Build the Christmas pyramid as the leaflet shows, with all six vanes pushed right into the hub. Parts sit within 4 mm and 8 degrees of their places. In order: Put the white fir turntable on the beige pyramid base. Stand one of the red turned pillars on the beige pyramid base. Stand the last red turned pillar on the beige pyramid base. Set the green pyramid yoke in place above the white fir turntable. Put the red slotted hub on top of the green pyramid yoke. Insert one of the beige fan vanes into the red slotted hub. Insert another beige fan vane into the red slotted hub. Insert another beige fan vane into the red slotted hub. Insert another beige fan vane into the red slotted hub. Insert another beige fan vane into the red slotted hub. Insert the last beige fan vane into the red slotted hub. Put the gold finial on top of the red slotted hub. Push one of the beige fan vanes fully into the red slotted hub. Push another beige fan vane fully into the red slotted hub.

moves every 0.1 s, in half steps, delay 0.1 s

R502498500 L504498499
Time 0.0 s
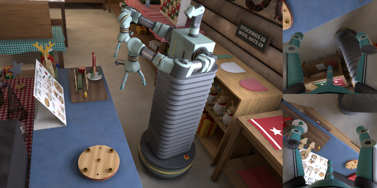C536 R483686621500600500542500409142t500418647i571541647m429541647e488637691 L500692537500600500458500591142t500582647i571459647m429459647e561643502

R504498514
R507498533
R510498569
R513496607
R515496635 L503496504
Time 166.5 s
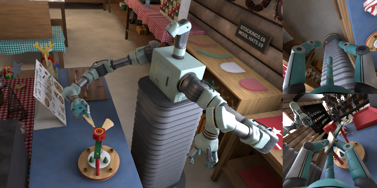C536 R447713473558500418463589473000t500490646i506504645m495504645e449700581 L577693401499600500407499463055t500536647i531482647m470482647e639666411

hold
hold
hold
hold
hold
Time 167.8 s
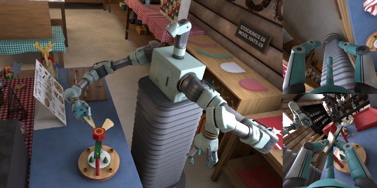C536 R448713470558499418463589473000t500490646i506504645m495504645e449701579 L577693401499600500407499463055t500536647i531482647m470482647e639666411

R503496504
hold
R502498500498498500500
R502498498498494500500
R501500494498492498500
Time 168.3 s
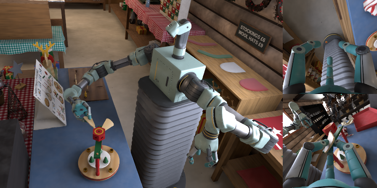C536 R448713470558499418463589473000t500490646i506504645m495504645e449701579 L577693401498600500407499463055t500536647i531482647m470482647e639666411

R501498490498492498500
R503500492498494498500
R501498496498496500500
hold
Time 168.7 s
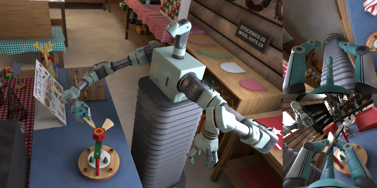C536 R448713469561498421464589470000t500490646i506504645m495504645e449701574 L577693401499600500407499463055t500536647i531482647m470482647e639666411

hold
hold
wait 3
R504498499
R507498495
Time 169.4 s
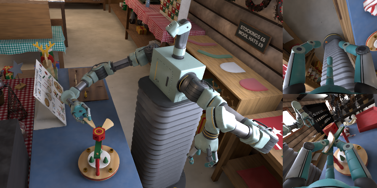C536 R449713468562498421464588469000t500490646i506504645m495504645e449701573 L577693401499600500407499463055t500536647i531482647m470482647e639666411

R509498491
R511498490
hold
hold
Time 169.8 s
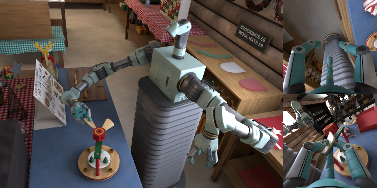C536 R449713467562498421465588469000t500490646i506504645m495504645e450701572 L577693401499600500407499463055t500536647i531482647m470482647e639666411

R502496502
hold
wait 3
R506496497
R509496493
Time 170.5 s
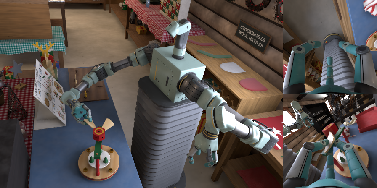C536 R450713466562498421464588469000t500490646i506504645m495504645e450701572 L577693401499600500407499463055t500536647i531482647m470482647e639666411

R513496490
R511498490
R511498492
R507498495
